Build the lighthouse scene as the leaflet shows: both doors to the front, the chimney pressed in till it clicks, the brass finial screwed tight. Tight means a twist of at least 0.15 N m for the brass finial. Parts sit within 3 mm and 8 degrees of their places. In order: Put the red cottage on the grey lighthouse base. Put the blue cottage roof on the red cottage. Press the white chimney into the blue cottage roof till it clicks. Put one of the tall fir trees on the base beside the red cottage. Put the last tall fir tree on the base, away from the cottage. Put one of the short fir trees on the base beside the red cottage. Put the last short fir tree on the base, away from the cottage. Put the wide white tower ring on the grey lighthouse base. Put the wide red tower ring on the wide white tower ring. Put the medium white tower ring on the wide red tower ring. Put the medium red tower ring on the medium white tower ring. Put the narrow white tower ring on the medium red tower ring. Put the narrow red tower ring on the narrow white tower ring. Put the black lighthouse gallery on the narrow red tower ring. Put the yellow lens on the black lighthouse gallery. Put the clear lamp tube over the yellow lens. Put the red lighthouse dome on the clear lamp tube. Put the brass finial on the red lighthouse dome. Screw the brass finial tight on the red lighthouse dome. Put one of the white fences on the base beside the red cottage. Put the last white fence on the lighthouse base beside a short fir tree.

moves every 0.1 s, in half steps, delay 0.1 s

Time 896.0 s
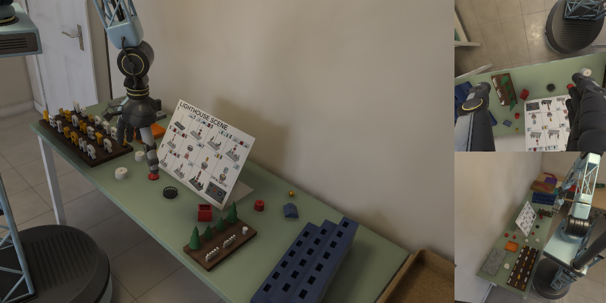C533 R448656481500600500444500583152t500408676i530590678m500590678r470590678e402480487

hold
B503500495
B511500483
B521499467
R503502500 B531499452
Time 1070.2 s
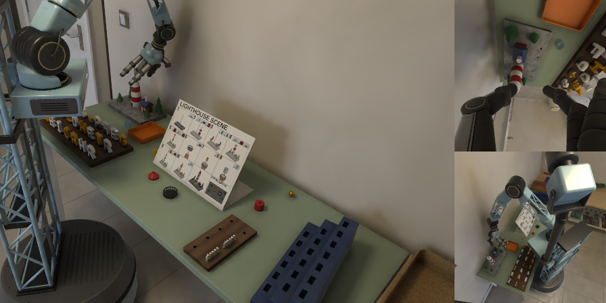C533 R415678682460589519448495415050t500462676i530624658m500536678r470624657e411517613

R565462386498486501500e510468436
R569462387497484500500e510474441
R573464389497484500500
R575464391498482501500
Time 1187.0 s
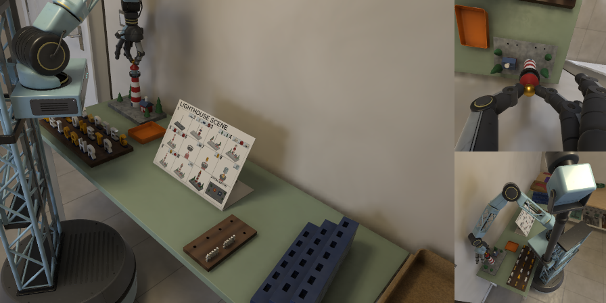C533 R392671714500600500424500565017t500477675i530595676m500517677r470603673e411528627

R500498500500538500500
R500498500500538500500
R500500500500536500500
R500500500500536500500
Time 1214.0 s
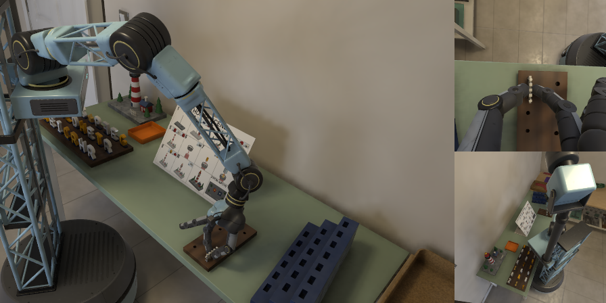C533 R506727456471594480428493569003t500486676i530622659m500512678r470621660e452574479

R484444530500496500500t500507497i500493506m500488495r500493505
R466442564500490500500t500507497i500493506r500492506
R448450593500486500500i500495504r500495504
R438462606500484500500i500495503r500498501e487420546
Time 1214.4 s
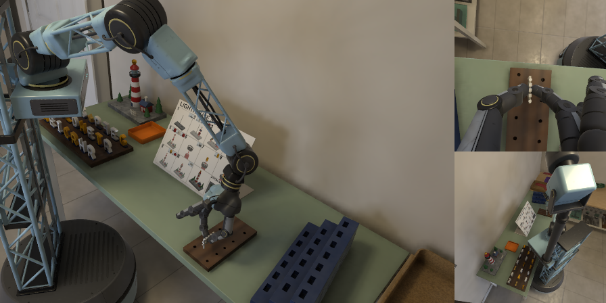C533 R500715468473594478424493565001t500486675i530613667m500511678r470609670e448558485

R434476613501482502500i500496503e492432549
R434482616500482503500e499442554
R435486617500482503500
R438488617501482502500i500501499r500504497
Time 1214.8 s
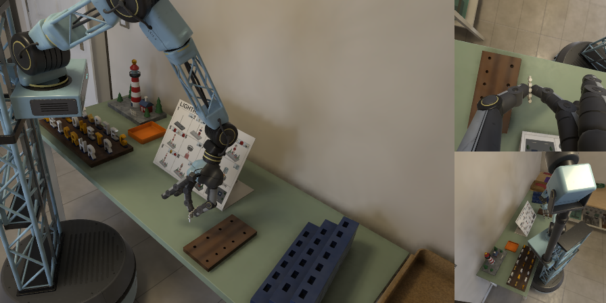C533 R486711491476594474416494554001t500486675i530608670m500511678r470603673e448545497

R438490615501480502500
R437494613500480503500
R435498614500478503500e513474573
R435500617501478502500e516480576
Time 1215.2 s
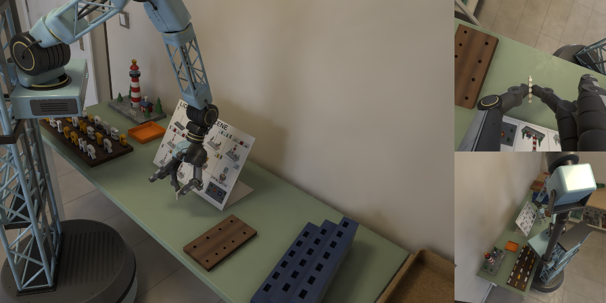C533 R472710515480593471409494540001t500486675i530604673m500511678r470602674e450537513

R432498617501478502500e517482583
R432498617500476500500e516486589
R429498617498476501500
R428498615501478502500
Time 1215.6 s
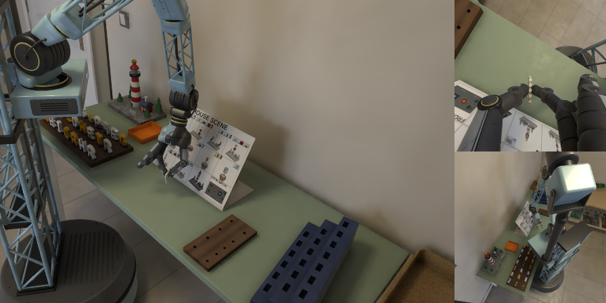C533 R457710539486593467403494524001t500486675i530603673m500511678r470602674e453534533

R431498616501478502500
R432498617501476502500e510502594
R433498619501476502500e509508593
R435500617501478502500
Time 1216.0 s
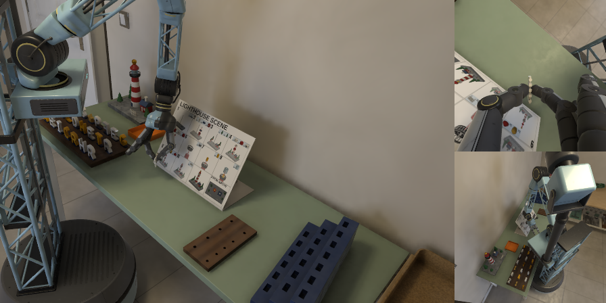C533 R443709564492593465400494507001t500486675i530603673m500511678r470602674e454534554

R436500616501478502500
R435500617500478503500
R433498619498478501500e494520603
R435498620500478500500e490522604
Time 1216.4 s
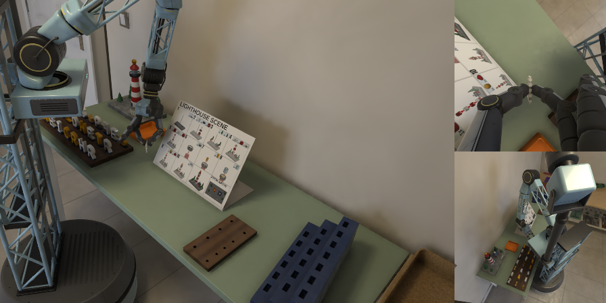C533 R429709588497593464401493491001t500486675i530603673m500511678r470602674e454537577

R433498619500478500500e484522604
R433496619498478501500e478522603
R432496617497478500500e474524602
R432494617497478500500
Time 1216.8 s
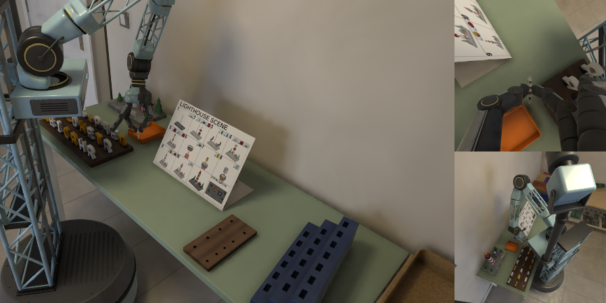C533 R414708613503593462403493475001t500486675i530603673m500511678r470602674e449542599

R431496616497478500500
R428498615497476500500
R428498615497476500500e456534596
R428496615497478500500e454536590
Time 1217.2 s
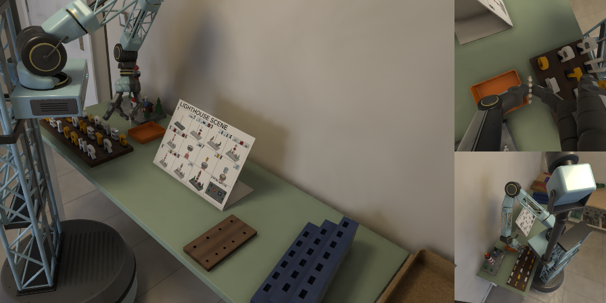C533 R399707637510591461409493459001t500486675i530603673m500511678r470602674e439548620

R432498614499478498500e450538586
R434502613499478498500e447542583
R438504615499478498500e446542578
R442502619502480499500e448542571
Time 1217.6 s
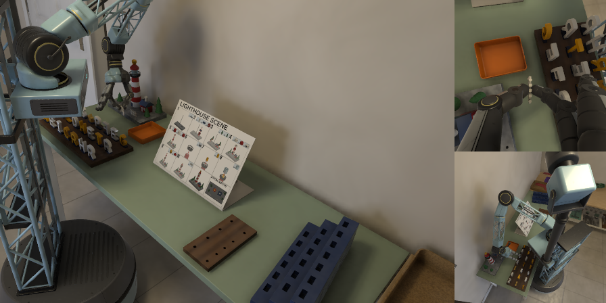C533 R385707661517591461417492445001t500486675i530603673m500511678r470602674e428557637

R450506620503480500500
R459512620504482502500
R466520622505484503500
R472526620510484505500
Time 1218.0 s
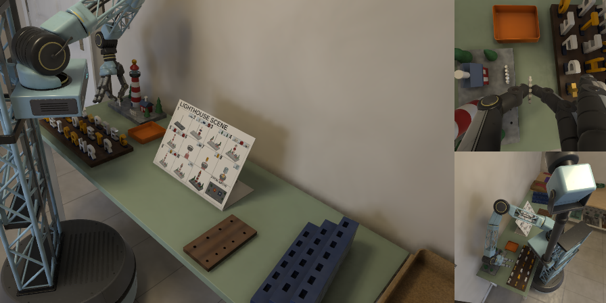C533 R375710687521591465425492435001t500486675i530603673m500511678r470602674e418567650

R481534604510486505500e476556537
R491542582510490505500
R498544549
R500538524504498502500
